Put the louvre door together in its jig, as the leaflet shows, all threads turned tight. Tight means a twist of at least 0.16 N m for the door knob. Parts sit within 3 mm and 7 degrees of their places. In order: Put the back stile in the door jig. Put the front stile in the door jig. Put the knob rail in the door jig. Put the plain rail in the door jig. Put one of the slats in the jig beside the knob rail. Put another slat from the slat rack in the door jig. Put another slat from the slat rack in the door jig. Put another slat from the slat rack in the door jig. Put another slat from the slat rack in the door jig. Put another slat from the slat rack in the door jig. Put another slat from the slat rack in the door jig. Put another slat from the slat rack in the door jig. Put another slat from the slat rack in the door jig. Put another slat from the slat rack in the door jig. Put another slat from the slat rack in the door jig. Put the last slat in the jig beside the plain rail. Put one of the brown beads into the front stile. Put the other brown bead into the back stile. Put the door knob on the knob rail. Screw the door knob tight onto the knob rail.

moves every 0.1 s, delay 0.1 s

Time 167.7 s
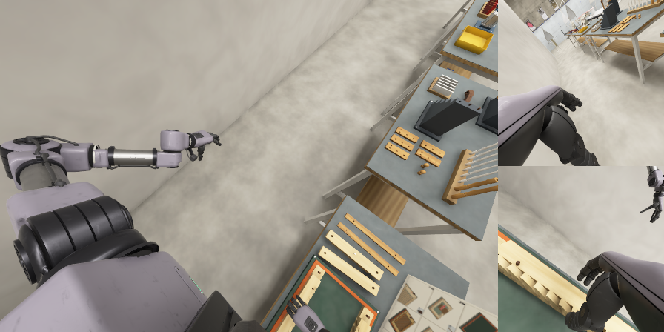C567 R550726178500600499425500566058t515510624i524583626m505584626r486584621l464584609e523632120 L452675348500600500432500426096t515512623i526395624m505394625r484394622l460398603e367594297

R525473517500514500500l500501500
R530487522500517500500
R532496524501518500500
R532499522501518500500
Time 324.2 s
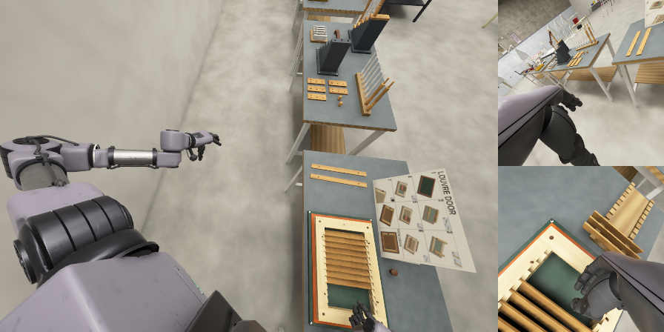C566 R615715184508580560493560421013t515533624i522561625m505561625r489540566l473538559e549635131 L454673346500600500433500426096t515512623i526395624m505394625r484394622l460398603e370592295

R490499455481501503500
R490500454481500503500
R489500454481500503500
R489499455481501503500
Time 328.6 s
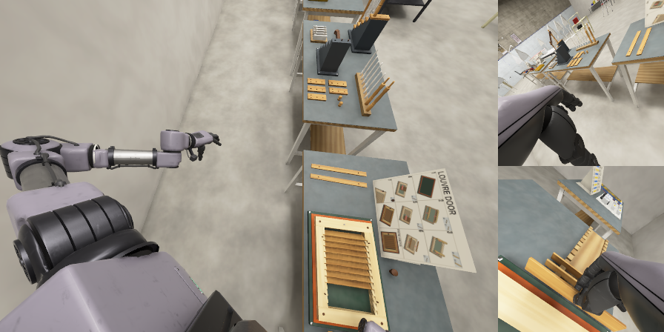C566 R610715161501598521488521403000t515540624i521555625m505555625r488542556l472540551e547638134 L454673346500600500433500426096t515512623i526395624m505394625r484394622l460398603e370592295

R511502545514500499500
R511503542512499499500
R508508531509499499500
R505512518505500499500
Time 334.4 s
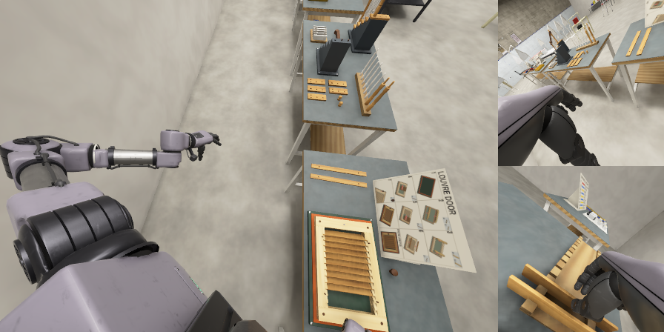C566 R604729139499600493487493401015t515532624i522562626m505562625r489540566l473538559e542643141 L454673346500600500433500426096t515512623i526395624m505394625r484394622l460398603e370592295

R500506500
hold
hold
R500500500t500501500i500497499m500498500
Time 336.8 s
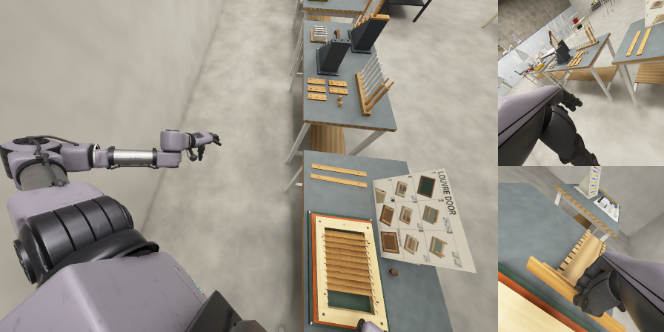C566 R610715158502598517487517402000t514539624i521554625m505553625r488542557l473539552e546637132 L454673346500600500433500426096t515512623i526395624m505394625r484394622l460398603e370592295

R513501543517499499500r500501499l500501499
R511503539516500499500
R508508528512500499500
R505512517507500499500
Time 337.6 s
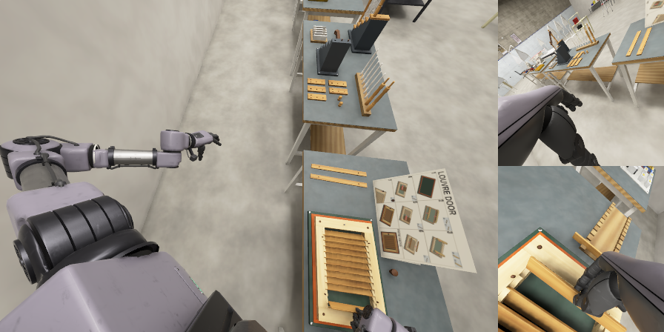C566 R616719180503590544489544411000t514539624i521554625m505553625r488543555l472540551e549641141 L454673346500600500433500426096t515512623i526395624m505394625r484394622l460398603e370592295

R500504502500498499500
R501507504499496498500
R500508505
R500507505500499499500
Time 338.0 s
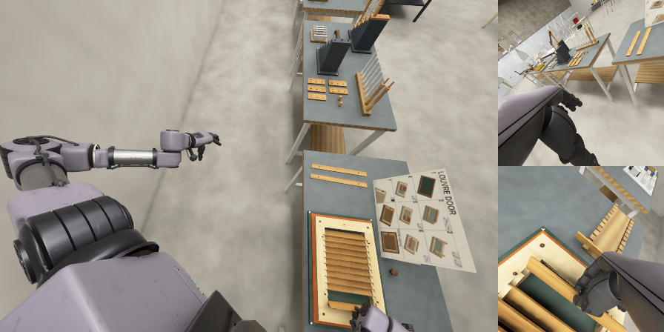C566 R616721181503590543493543410000t514539624i521554625m505553625r488543555l472540551e548642143 L454673346500600500433500426096t515512623i526395624m505394625r484394622l460398603e370592295

R501506504
R501505503
R501503501
R501502501
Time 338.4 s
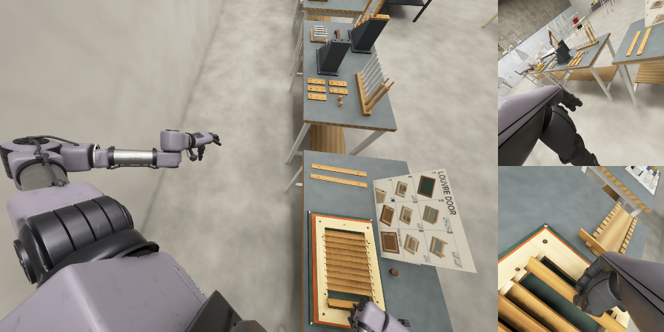C566 R616724182503590543493543410000t514539624i521554625m505553625r488543555l472540551e547644146 L454673346500600500433500426096t515512623i526395624m505394625r484394622l460398603e370592295

R501502501500501498500
R500503502500502497500
R499503502
R498502503
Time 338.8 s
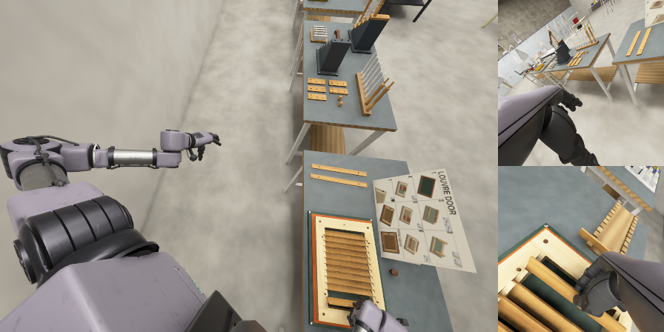C566 R616725183506590543493544410000t514539624i521554625m505553625r488543555l472540551e547644147 L454673346500600500433500426096t515512623i526395624m505394625r484394622l460398603e370592295

R499502503499500499500
R500503502
R501502502500500500500
hold
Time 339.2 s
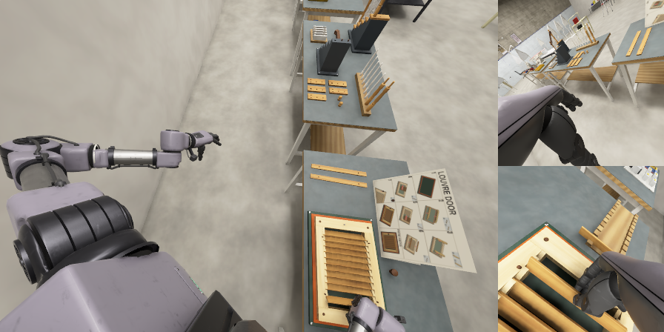C566 R616726184507590542493543410000t514539624i521554625m505553625r488543555l472540551e546645149 L454673346500600500433500426096t515512623i526395624m505394625r484394622l460398603e370592295

hold
hold
Rt502514495i499491497m500493497
Rt499500500i500499500m500499500
Rt500499500i500501500m500501500
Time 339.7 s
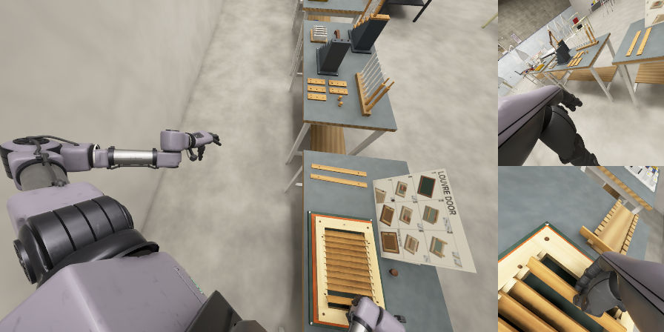C566 R616726184507590543493543410000t515539624i521554626m505554626r488543555l472540551e546645149 L454673346500600500433500426096t515512623i526395624m505394625r484394622l460398603e370592295

hold
Rt500500499i500501499m500501499
Rm500501499
Rt500496500i501505500m500505500r500500501
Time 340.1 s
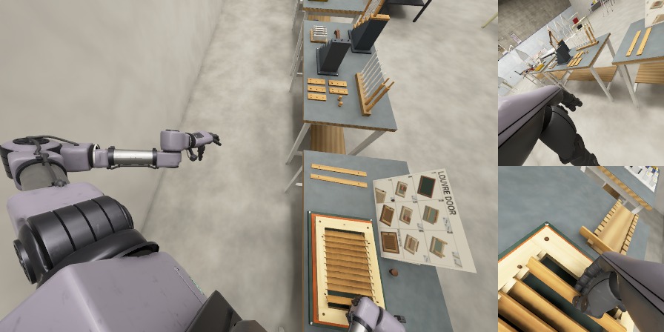C566 R616726184507590543493543410004t514537624i521556625m505556625r488543555l472540551e546645149 L454673346500600500433500426096t515512623i526395624m505394625r484394622l460398603e370592295

Rt500495500i501506500m500506500r500498505l500499504
Rt501496501i500504500m500504500r500499505l501498505
Rt501499501r500499505l500498507
R499494497r500499505
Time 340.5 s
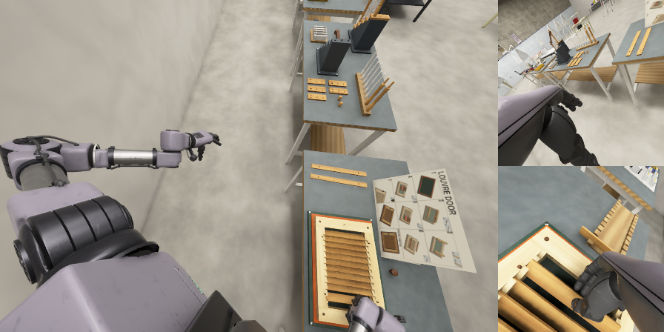C566 R616726184507590543493543410014t515532624i522561625m505561625r488542560l473538555e546645149 L454673346500600500433500426096t515512623i526395624m505394625r484394622l460398603e370592295

R498483492r500499505l500500503
R496476483497500501500m500501500r500499504
R493476473492501502500l500500501
R490483465487501503500t500499500
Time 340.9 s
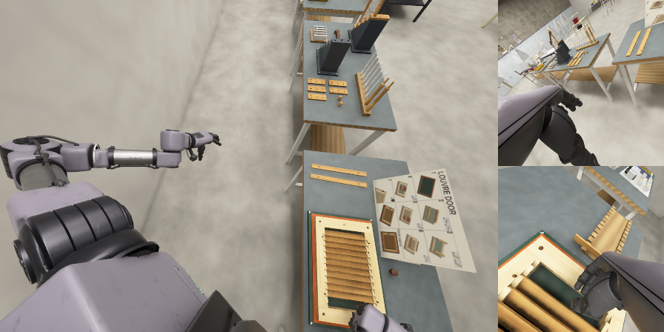C566 R615718179507592539492540409013t515533625i522561625m505561625r489540565l473538559e546642142 L454673346500600500433500426096t515512623i526395624m505394625r484394622l460398603e371592295

R488491460483501503500
R488498460482501503500
R488501460481502503500
R488507461482502503500
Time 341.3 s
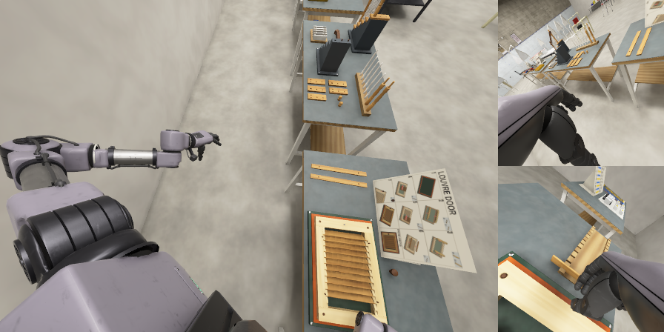C566 R610715161503599516490516402015t515532625i522561625m505562625r489540566l473538559e545639136 L454673346500600500433500426096t515512623i526395624m505394625r484394622l460398603e371592295

R488516464483501503500
R491523473487501503500
R495525488
R499520497498500500500
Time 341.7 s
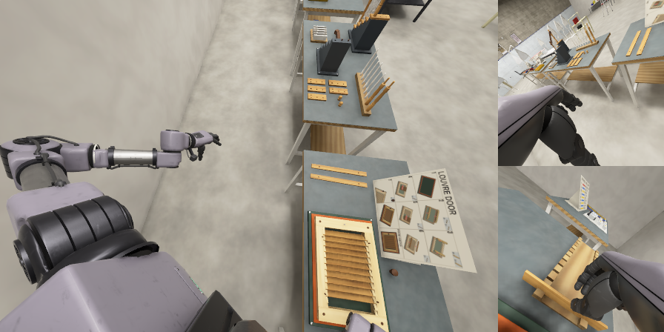C566 R605722146499600494487494401015t515532625i522561625m505562625r489540566l473538559e542642139 L454673346500600500433500426096t515512623i526395624m505394625r484394622l460398603e371592295

R500510499
hold
R500500500
hold
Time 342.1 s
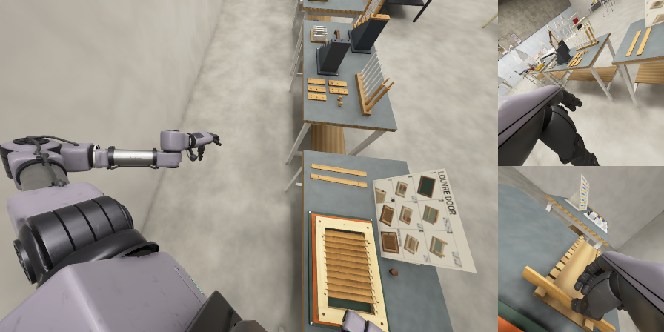C566 R605726146499600493488493401015t515532625i522561625m505562625r489540566l473538559e542644143 L454673346500600500433500426096t515512623i526395624m505394625r484394622l460398603e370592295

R500504500
R500511500
R500515500
R500514500
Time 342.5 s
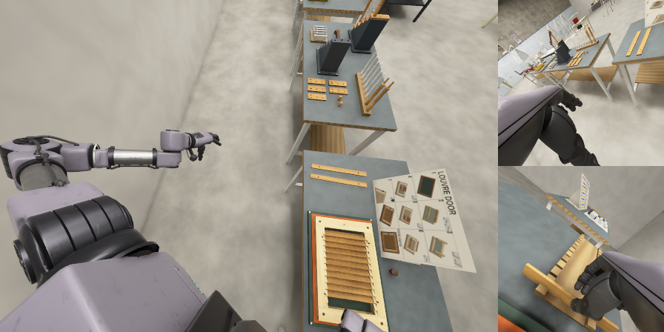C566 R605730146499600494487493401015t515532625i522561625m505562625r489540566l473538559e542645145 L454673346500600500433500426096t515512623i526395624m505394625r484394622l460398603e370592295

R500510500
hold
hold
hold
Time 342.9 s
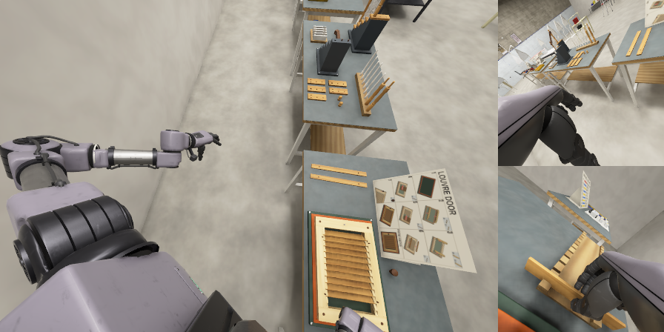C566 R605733146499600494487494401015t515532625i522561625m505562625r489540566l473538559e543646148 L454673346500600500433500426096t515512623i526395624m505394625r484394622l460398603e370592295

Rt500505500i500497500m500497500
Rt500506500i500496500m500495500
Rt500506500i500496500
Rt500506500i500495500m500495500
Rt500506500i500495500m500495500
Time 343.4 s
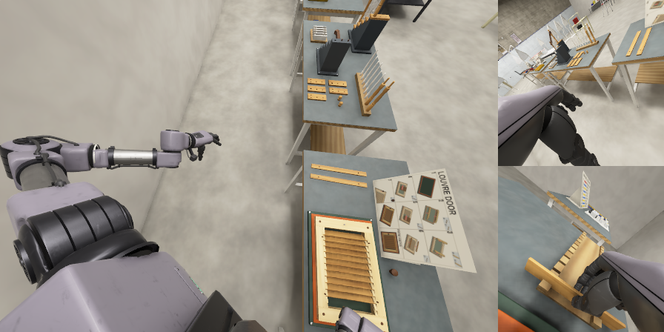C566 R605733146499600494487493401006t515537625i521558625m505558625r489540566l473538559e543646148 L454673346500600500433500426096t515512623i526395624m505394625r484394622l460398603e370592295

Rt500501499i500495500m500497500
Rt501513495i500495498m500495497r500500499l500500499
Rt503525489i499490495m500491494r500500497l500500497
Rt505534484i499486493m500487492
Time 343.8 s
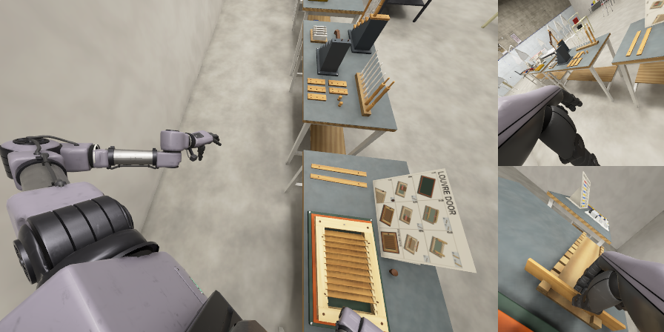C566 R605733146499600494487493401002t515538625i521555626m505555626r489540566l473538559e543646148 L454673346500600500433500426096t515512623i526395624m505394625r484394622l460398603e370592295

Rt505531484r500500497
R500493500t505530485r500500497l500500498
R500480500l500500498
R501469501501500500500i499485493r500500497l500500498
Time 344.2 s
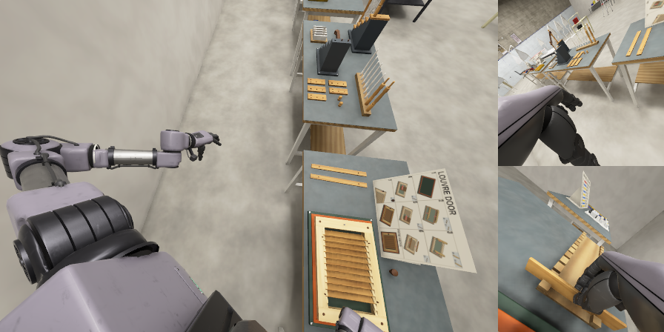C566 R605732146499600494488493401000t515541624i521555625m505555625r489540562l473538556e542646147 L454673347500600500433500426096t515512623i526395624m505394625r484394622l460398603e370592295

R502462505503500500500r500501497l500501498
R505466513507500500500
R509480523514500499500r500501498l500501498
R511492531518500499500
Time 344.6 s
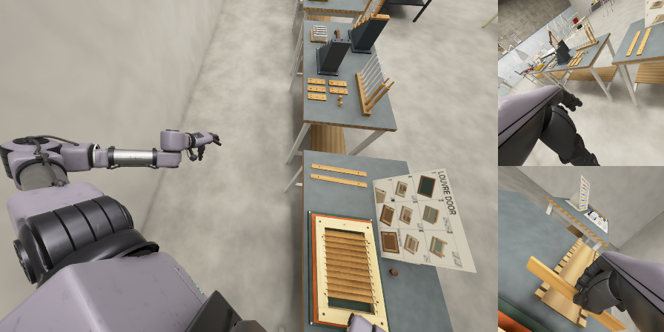C566 R606717149500600498488498401000t515541624i521556625m505555625r488541558l473538554e543641137 L454673346500600500433500426096t515512623i526395624m505394625r484394622l460398603e371592295

R512498533519500499500r500501498l500501498
R512500533520500499500
R513502532520499499500
R511506526516499499500
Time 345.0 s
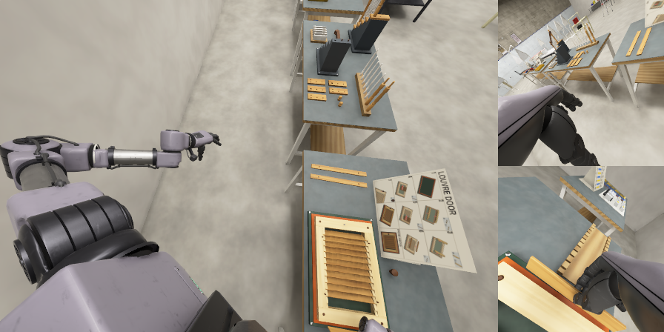C566 R611715164502597526488526404000t515541624i521556625m505555625r488542556l472539551e547637133 L454673346500600500433500426096t515512623i526395624m505394625r484394622l460398603e371592295

R507511520512500499500
R503511511507500499500
R501505504503500500500
R501501501
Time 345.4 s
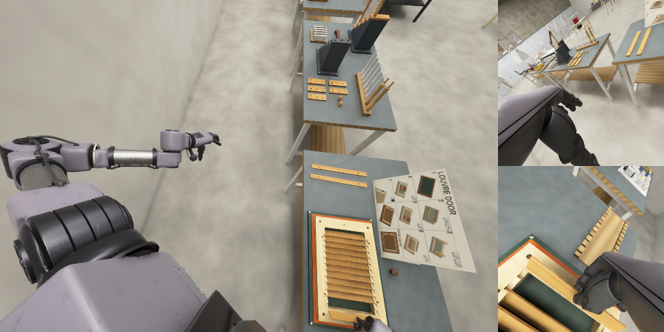C566 R614718173503591542489542410000t515541624i521556625m505555625r488542556l472539551e549637135 L454673346500600500433500426096t515512623i526395624m505394625r484394622l460398603e370592295

hold
R500500500
R501502501
R503506504500498499500
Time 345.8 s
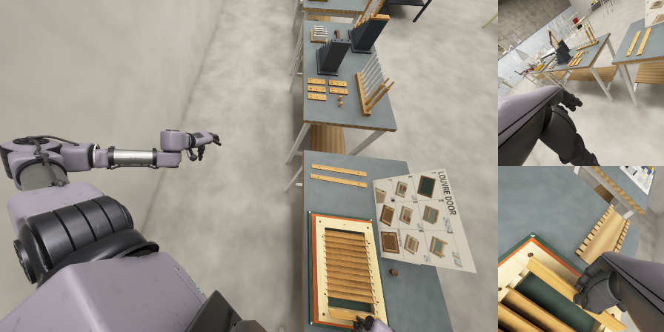C566 R615719173503590544489544411000t515541624i521556625m505555625r488542556l472539551e549638135 L454673346500600500433500426096t515512623i526395624m505394625r484394622l460398603e370592295

R502508507500497500500
R501508506
R501506504
R500506503
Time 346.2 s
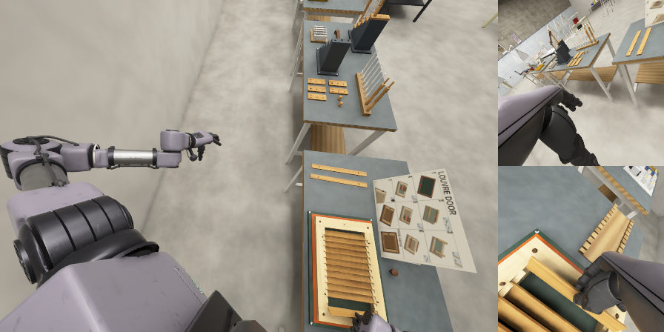C566 R615722175501590544491544410000t515541624i521556625m505555625r488542556l472539551e549640139 L454673346500600500433500426096t515512623i526395624m505394625r484394622l460398603e371592295

R500505502
R502502501
R502501500499501498500
R500502501499502497500
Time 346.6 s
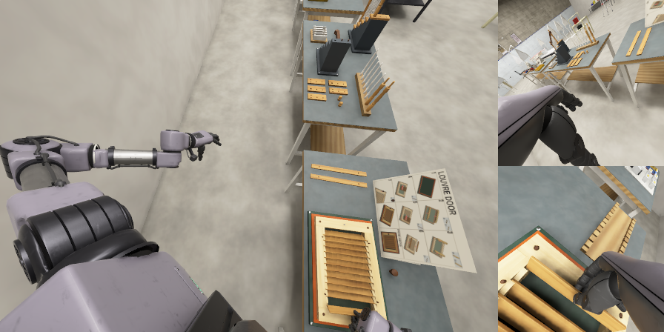C566 R616724176501590544491544410000t515541624i521556625m505555625r488542556l472539551e549641141 L454673346500600500433500426096t515512623i526395624m505394625r484394622l460398603e371592295

R499503503
R499503503500501499500
R499503503
R500503502500500499500
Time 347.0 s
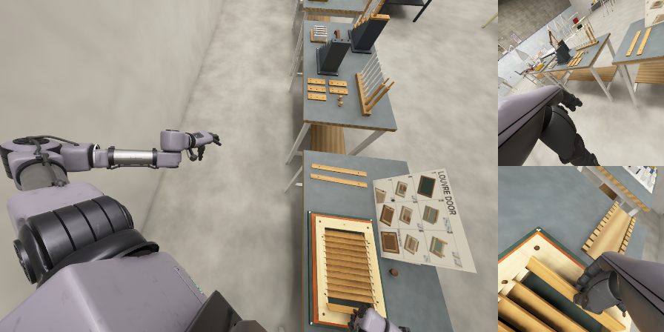C566 R616725177505590543491543410000t515541624i521556625m505555625r488542556l472539551e547642143 L454673346500600500433500426096t515512623i526395624m505394625r484394622l460398603e370592295

R500502501
hold
hold
Rt503515495i499492497m500493497
Rt499500500i500499500m500499500
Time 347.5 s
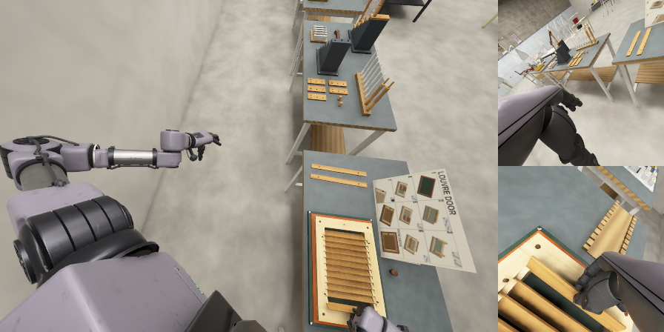C566 R616726178506590543491543410000t515541624i521556625m505555625r488542556l472539551e547643144 L454673346500600500433500426096t515512623i526395624m505394625r484394622l460398603e370592295

Rt500499500i500501500m500501500
R500501501
Rt500500499i500501499m500501499
Ri500501500m500501500
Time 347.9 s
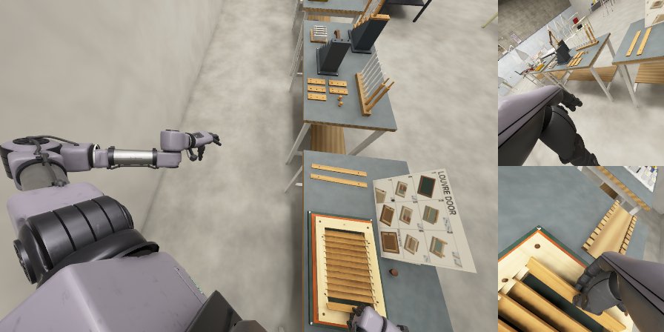C566 R616726178506590543491543410004t515539625i521557625m505557625r488542556l472539551e547643144 L454673346500600500433500426096t515512623i526395624m505394625r484394622l460398603e370592295

Rt500496500i500505500m500504500
Rt500496500m500504500
Rt500497500i500502500
Rm500501500
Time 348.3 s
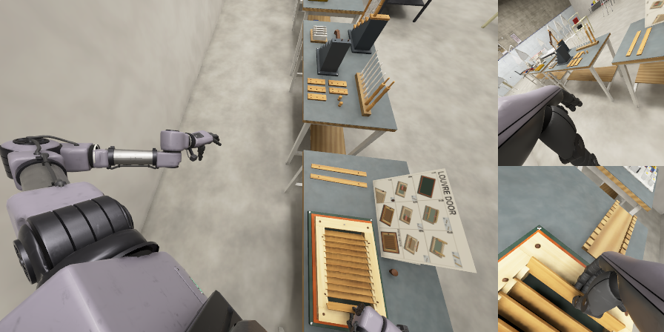C566 R616726178506590543491543410010t514536624i522561625m505561625r488542556l472539551e547643144 L454673346500600500433500426096t515512623i526395624m505394625r484394622l460398603e370592295

R500494497i500499500
R499484493m500499500
R499477490
R499476492t500498500r500499504l500499503
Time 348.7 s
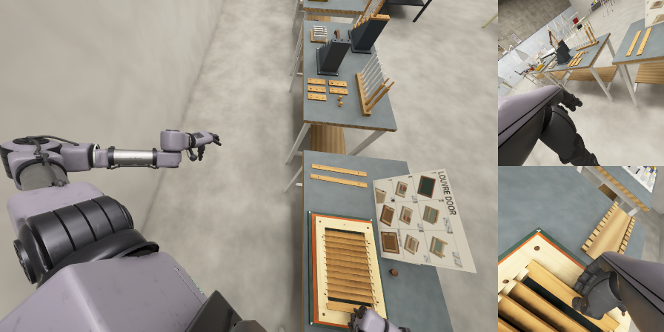C566 R616723177506590543491543410011t514535624i522561625m505561625r488542556l472539551e547641140 L454673346500600500433500426096t515512623i526395624m505394625r484394622l460398603e371592295

R500481495r500499505l500499504
Rr500499505l500499505
Rr500499506l500499505
Rr500499505l500499504
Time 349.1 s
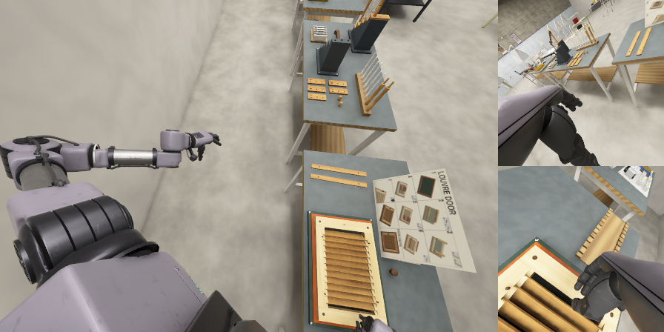C566 R615715174506590543491543410013t514533624i522561625m505561625r488541560l473538555e549637133 L454673346500600500433500426096t515512623i526395624m505394625r484394622l460398603e371592295

R500500500
Rr500500502 B502498503
B508493513
B516485526
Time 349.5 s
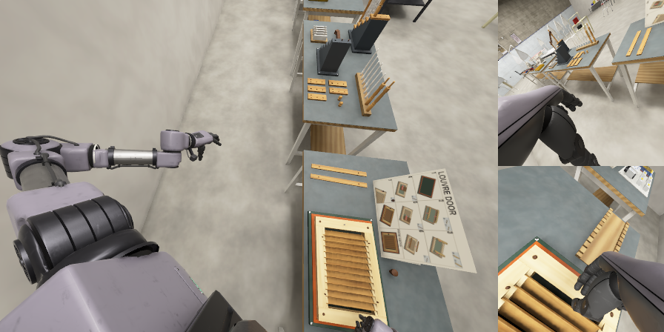C566 R615715175506590543491543410013t514533624i522561625m505561625r489540565l473537559e549637133 L454673346500600500433500426096t515512623i526395624m505394625r484394622l460398603e371592295

R502499501 B525477539
B532471550
B538465561
B543461569
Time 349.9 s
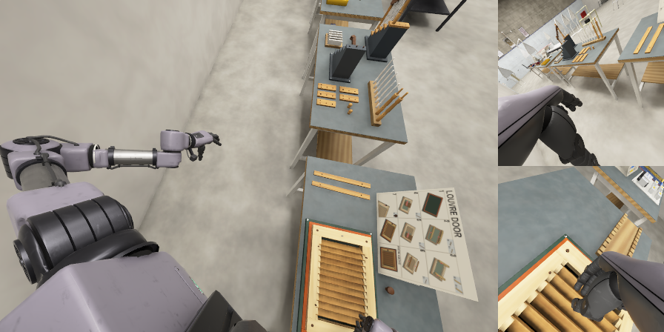C567 R622716179505590543493543410013t514533624i522561625m505561625r489540566l473537559e557637137 L458674348500600500434500425096t515512623i526395624m505394625r484394622l460398603e375592295

B546459573
B548459574
B548459574
B545461570
